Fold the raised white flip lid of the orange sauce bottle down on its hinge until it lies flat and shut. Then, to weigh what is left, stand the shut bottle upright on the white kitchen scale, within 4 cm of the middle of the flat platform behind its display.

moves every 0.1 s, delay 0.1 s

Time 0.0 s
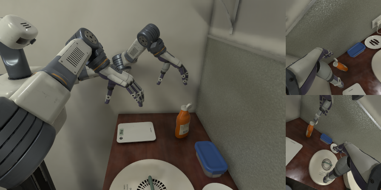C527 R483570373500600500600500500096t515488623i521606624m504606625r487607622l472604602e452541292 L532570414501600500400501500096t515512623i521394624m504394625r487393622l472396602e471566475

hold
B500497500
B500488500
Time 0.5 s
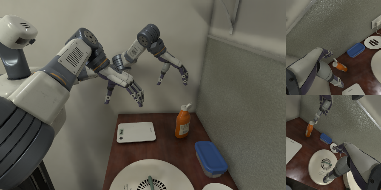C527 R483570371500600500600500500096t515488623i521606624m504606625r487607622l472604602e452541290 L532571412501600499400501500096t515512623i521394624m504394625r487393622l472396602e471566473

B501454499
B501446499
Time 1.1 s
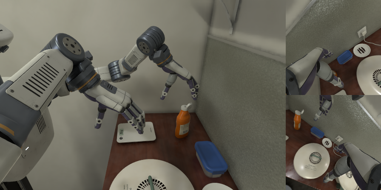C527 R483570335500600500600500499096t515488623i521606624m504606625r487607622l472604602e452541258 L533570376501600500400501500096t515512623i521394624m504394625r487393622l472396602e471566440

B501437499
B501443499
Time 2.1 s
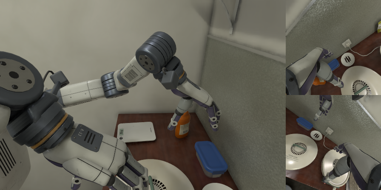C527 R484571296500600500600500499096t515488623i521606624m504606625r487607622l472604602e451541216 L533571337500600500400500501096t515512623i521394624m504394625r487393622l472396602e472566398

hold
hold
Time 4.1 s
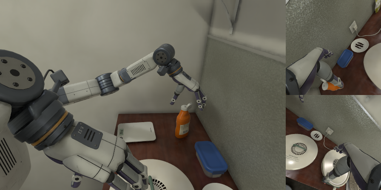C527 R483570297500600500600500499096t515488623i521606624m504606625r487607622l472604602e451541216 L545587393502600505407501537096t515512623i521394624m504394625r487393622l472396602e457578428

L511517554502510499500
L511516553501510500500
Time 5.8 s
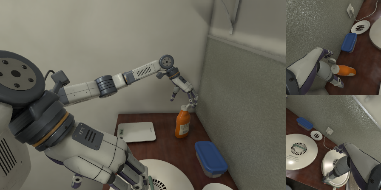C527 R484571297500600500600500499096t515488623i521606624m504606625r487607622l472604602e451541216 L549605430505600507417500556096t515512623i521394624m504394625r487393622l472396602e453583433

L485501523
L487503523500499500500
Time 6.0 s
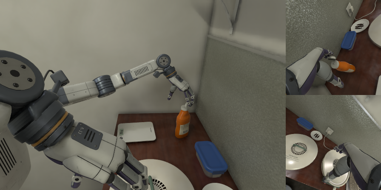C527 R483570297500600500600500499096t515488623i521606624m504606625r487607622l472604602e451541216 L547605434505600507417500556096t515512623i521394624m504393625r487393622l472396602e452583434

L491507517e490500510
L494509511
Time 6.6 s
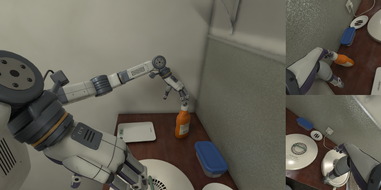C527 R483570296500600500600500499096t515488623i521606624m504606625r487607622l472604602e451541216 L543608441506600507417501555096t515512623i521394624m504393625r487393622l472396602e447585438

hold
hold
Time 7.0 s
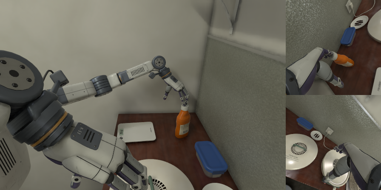C527 R483570296500600500600500499096t515488623i521606624m504606625r487607622l472604602e452541216 L543608441506600507416501555096t515512623i521394624m504393625r487393622l472396602e447585439

L523496483502500500500t500494502i500503501m500502501
L527510480503500499500t500488503i500506502m500504501r500506500l500504502
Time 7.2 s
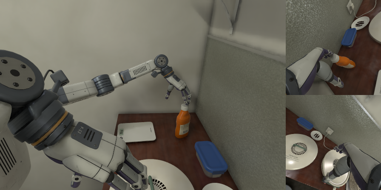C527 R483570297500600500600500499096t515488623i521606624m504606625r487607622l472604602e452541216 L547606438505600507416501555096t515511623i521394624m504394625r487394622l472396603e450583436

L524527483505500497500t500494501i500504501m500505500l500502501
L517537490507500495500t500496499i500507500m500509499r500510500l500506503
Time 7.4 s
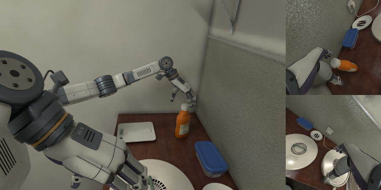C527 R484570296500600500600500499096t515488623i521606624m504606625r487607622l472604602e451541216 L554611433507599511417500555089t515503625i521399626m504397626r487398622l472399604e455584430

L509539495506500496500t500500499i500508500m500509500r500505500l500505503
L505531497504500497500t500493499i500507499m500509500r500510500l500505503
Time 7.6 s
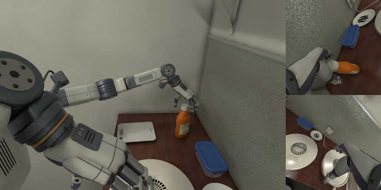C527 R484571296500600500600500499096t515488623i521606624m504606625r487607622l472604602e451541216 L556617432510598515417500555085t515502625i521403627m504402625r488403622l472401605e455586430

L502519498t500488500i500509499m500512500r500512500l501507503
L501509498501500499500t500488500i500510500m500512500r500512500l501510503
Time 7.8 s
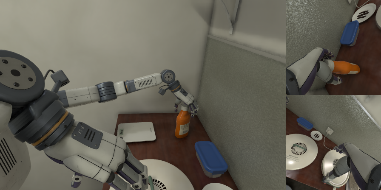C527 R483570297500600500600500499096t515488623i521606624m504606625r487607622l472604602e452541216 L556623432511598517417500555076t515499624i521408626m504407625r488408622l472404607e454590430

L501504499t500488500i500511500m500512500r500512500l500510502
Lt500489500i500512500m500512500r500512500l500513501
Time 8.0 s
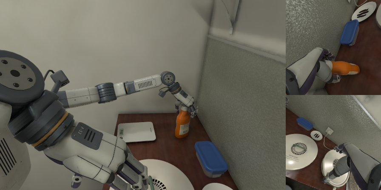C527 R484570296500600500600500499096t515488623i521606624m504606625r487607622l472604602e452541216 L557624432512598517416500555061t515491624i521415626m504416625r488416622l473411609e454591431

L500502500t499500500i500512500m500512500r500512500l500511500
Lt500504500i500512500m500512500r500512500l500511500
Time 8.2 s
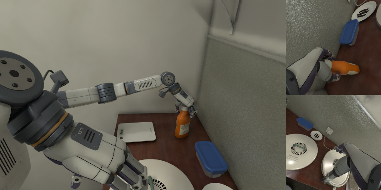C527 R483570296500600500600500499096t515488623i521606624m504606625r487607622l472604602e452541216 L557625432512598517416500555049t515486624i521422626m504423626r488424622l472419610e454591430

Li500512500m500499500r500511500l500510500
Lt502485499i500503499m500500499r500501500l500504500
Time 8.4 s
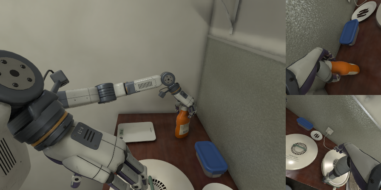C527 R483570297500600500600500499096t515488623i521606624m504606625r487607622l472604602e452541216 L557625432512598517417500555047t514491624i521430626m504427626r488431622l472426610e454591430

Lt502470495i500505497m500501498
L498493501t503464492i500509496m500508497
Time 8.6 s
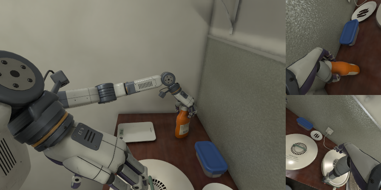C527 R484571296500600500600500499096t515488623i521606624m504606625r487607622l472604602e451541216 L557625432512598517417500555045t515488624i521430626m504425625r487433622l472429610e454591430

L495481502t502470493i499514496m500510497
L485471502t501471493i499521495m501516496r500505499l500503500
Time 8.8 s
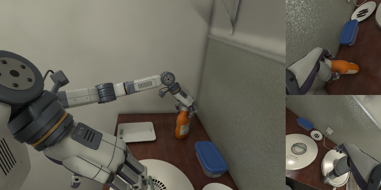C527 R484571297500600500600500499096t515488623i521606624m504606625r487607622l472604602e452541216 L556624432511598517416500555043t516482624i521427625m504423625r487430622l472429610e454591431

L469469501r500504500e472495528
L454476501t501470492m501516496r500504500l500503500e460498536
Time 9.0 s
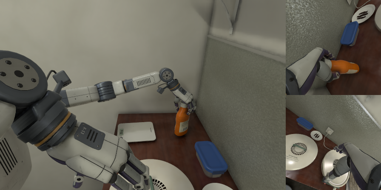C527 R484571297500600500600500499096t515488623i521606624m504606625r487607622l472604602e451541216 L553619432511598517417500555042t516483624i521428625m504424625r487432621l472430610e452590433

L446487502r500503499
L443496504r500504499
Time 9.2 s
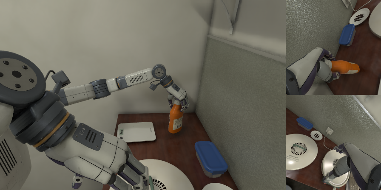C527 R483570297500600500600500499096t515488623i521606624m504606625r487607622l472604602e451541216 L540614433512598518416500555042t517484624i521429625m504425626r487433622l472432610e439590444

L441500505
L440499504t499468492r501502500
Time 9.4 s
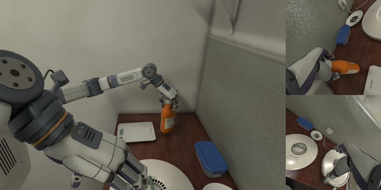C527 R484570297500600500600500499096t515488623i521606624m504606625r487607622l472604602e451541216 L532615434512598518416500555042t517484624i521429625m504425626r487434621l472432610e433590448

L440499502
L441498501
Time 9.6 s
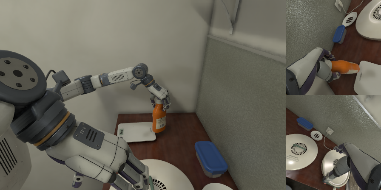C527 R484571297500600500600500499096t515488623i521606624m504606625r487607622l472604602e451541216 L520615435512598518416500555042t517484625i521429625m504426626r487434622l472432610e421589454

L444497502
L452499502
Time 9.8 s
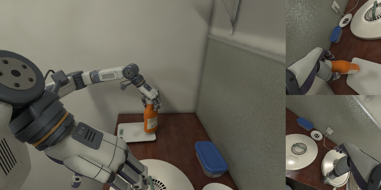C527 R484570297500600500600500499096t515488623i521606624m504606625r487607622l472604602e451541216 L508616435512598518417500555042t517484625i521429625m504426626r488434622l472432610e409584458

L464504501
L479506500
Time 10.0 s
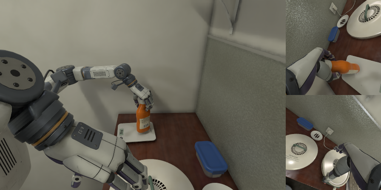C527 R483570297500600500600500499096t515488623i521606624m504606625r487607622l472604602e451541216 L499616436512598518416500555042t517484625i521429625m504426626r488434622l472432610e397577460

L491503500t498468491i499518495r500503499
hold
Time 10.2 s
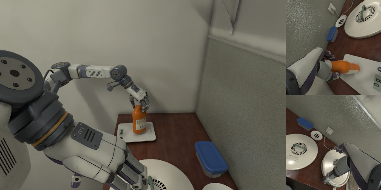C527 R483570297500600500600500499096t515488623i521606624m504606625r487607622l472604602e451541216 L495618436512598517417500555042t517484625i521429625m504426626r488434622l472432610e392573460

hold
hold
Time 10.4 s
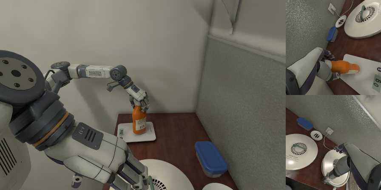C527 R484571297500600500600500499096t515488623i521606624m504606625r487607622l472604602e451541216 L495618436512598517417500555042t516484625i521429625m504426626r487434622l472432610e391572460

hold
hold
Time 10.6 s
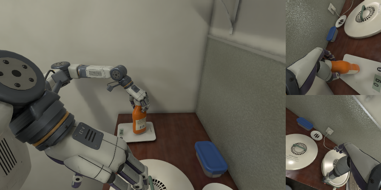C527 R484571297500600500600500499096t515488623i521606624m504606625r487607622l472604602e451541216 L495618436511598517417500555042t516484625i521429625m504426626r487434622l472432610e391572460

hold
L499497499
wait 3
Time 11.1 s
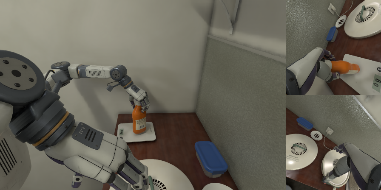C527 R484571297500600500600500499096t515488623i521606624m504606625r487607622l472604602e451541216 L495618436511598517417500555042t516484625i521429625m504426626r487434622l472432610e391572460

L500500500
L500503500
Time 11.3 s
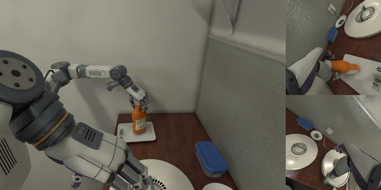C527 R484570297500600500600500499096t515488623i521606624m504606625r487607622l472604602e451541216 L495617436512598517417500555042t516484625i521429625m504426626r487434622l472432610e391572460

L500505499
L499505499
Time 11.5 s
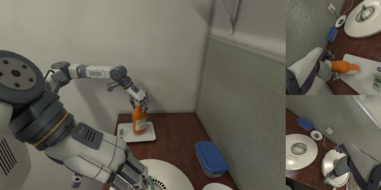C527 R484571297500600500600500499096t515488623i521606624m504606625r487607622l472604602e451541216 L495619436512598517416500555042t515484625i521429625m504426626r487434622l472432610e391572460

L498503499
L498503500t498475495i499513497m500510497r500502499
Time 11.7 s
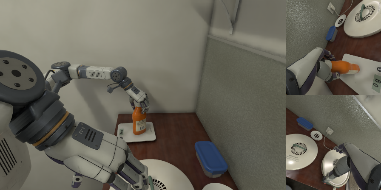C527 R484571297500600500600500499096t515488623i521606624m504606625r487607622l472604602e451541216 L495620436512598517416500555042t515485625i521429625m504426626r487434622l472432610e391572460

L499502501t499491499i500505499m500504499r500501500
L500502502t500501500i500499500m500499500r500499500l500499500
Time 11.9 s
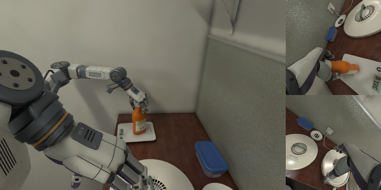C527 R483570296500600500600500499096t515488623i521606624m504606625r487607622l472604602e451541216 L495620436512598517417501555043t515485625i521429625m504425626r487434621l472432610e391572460

Lt500503500i500497500m500497500r500497500l500496500
Lt500504500i500495500m500495500r500495500l500494500
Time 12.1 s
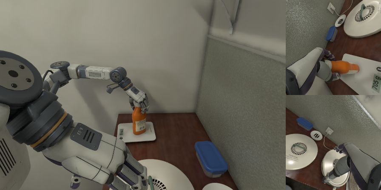C527 R483570296500600500600500499096t515488623i521606624m504606625r487607622l472604602e451541216 L495620436512598517416500555045t516487625i521428626m504424626r487433622l472431610e391572460

Lt500513499i500481500m500488500r500476500l499479499
Lt500515499i500474498m500481499r501477501l499478498
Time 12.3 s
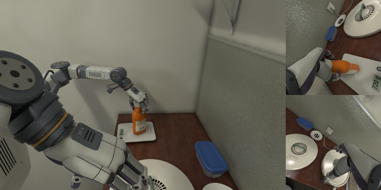C527 R484571296500600500600500499096t515488623i521606624m504606625r487607622l472604602e451541216 L495621436512598517417500555051t515489625i521424626m504421626r487430622l472427610e391572460

Lt500511500i499480499m500486500l501483497
Lt500504500i500494499m500493499r500491499
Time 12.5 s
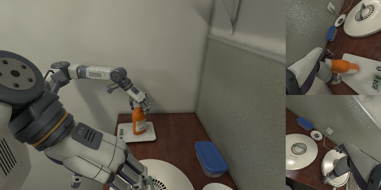C527 R483571297500600500600500499096t515488623i521606624m504606625r487607622l472604602e451541216 L495621436512598517416500555077t515500624i521406625m504409626r488411622l471409609e391572460

Li500503501l501497499
L500501500
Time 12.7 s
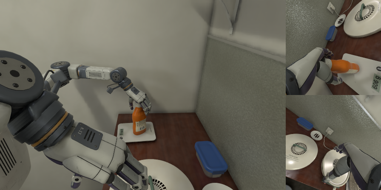C527 R483570296500600500600500499096t515488623i521606624m504606625r487607622l472604602e451541216 L495621436512598517416500555082t515502624i521403625m504406625r488407622l473406607e391572460

hold
hold
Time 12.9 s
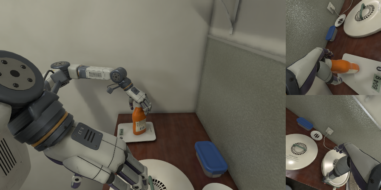C527 R483570296500600500600500499096t515488623i521606624m504606625r487607622l472604602e451541216 L495621436512598517416500555081t515501624i521405625m504406625r487405621l472404607e391572460

hold
L500487499t500505500i500494500m500494500r500495500l500495498
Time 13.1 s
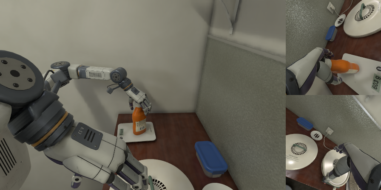C527 R483570297500600500600500499096t515488623i521606624m504606625r487607622l472604602e451541216 L495621436512598517417500555080t515501624i521406626m504406625r487405621l472405607e391572460

L499474499
L497463498t500509499i500491499m500491500r500493500l500493496
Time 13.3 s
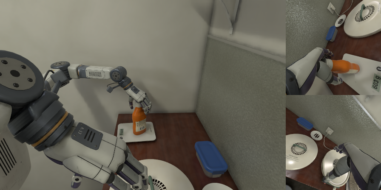C527 R484570297500600500600500499096t515488623i521606624m504606625r487607622l472604602e451541216 L495618436512598517417500555087t515504624i521402626m504402625r487402621l472403606e391572460

L495458498t500505499i500496499m500495500r500495500
L497452497t500505499i500496499m500495500r500494500l499495497
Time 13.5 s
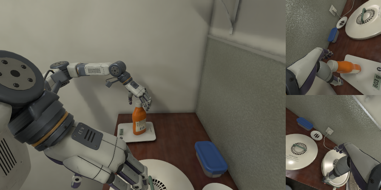C527 R484570297500600500600500499096t515488623i521606624m504606625r487607622l472604602e451541216 L494610436512598517416500555096t515509624i521397625m504398625r487398622l473401605e391572460

L499451496l499495497
L500458495
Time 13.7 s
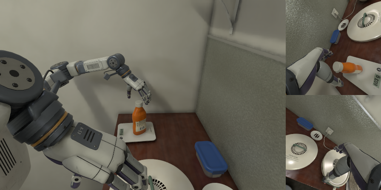C527 R483570296500600500600500499096t515488623i521606624m504606625r487607622l472604602e451541216 L493600435512598517416500555096t515511623i521395624m504395625r487395622l473400604e392572460

L500469495l499496498
L499483497
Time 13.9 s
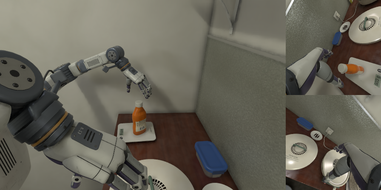C527 R484570296500600500600500499096t515488623i521606624m504606625r487607622l472604602e451541216 L493592434512598517417500555096t515512623i521394624m504394625r487394621l473399604e396575460

L499493499
hold
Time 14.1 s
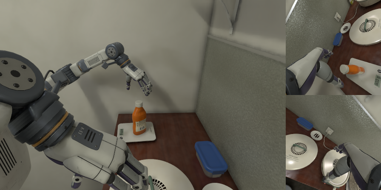C527 R484570296500600500600500499096t515488623i521606624m504606625r487607622l472604602e451541216 L493589433512598517416500555096t515512623i521394624m504394625r487393621l472396602e398576460

hold
hold
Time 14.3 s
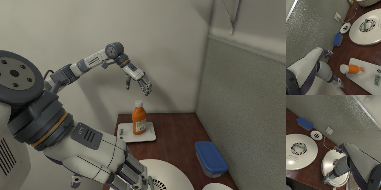C527 R483570297500600500600500499096t515488623i521606624m504606625r487607622l472604602e451541216 L493589434512598517416500555096t515512623i521394624m504394625r487393621l472396602e398576460

hold
hold
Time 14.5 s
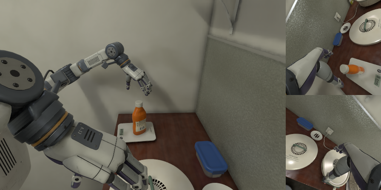C527 R483570297500600500600500499096t515488623i521606624m504606625r487607622l472604602e451541216 L493589434512598517416500555096t515512623i521394624m504394625r487393621l472396602e398576460

hold
hold
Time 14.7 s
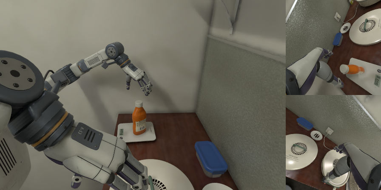C527 R483570296500600500600500499096t515488623i521606624m504606625r487607622l472604602e451541216 L493589433512598517416500555096t515512623i521394624m504394625r487393621l472396602e398576460

hold
hold
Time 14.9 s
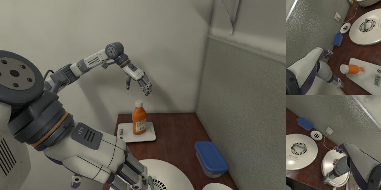C527 R483570296500600500600500499096t515488623i521606624m504606625r487607622l472604602e451541216 L493589433512598517416500555096t515512623i521394624m504394625r487393621l472396602e398576460

done
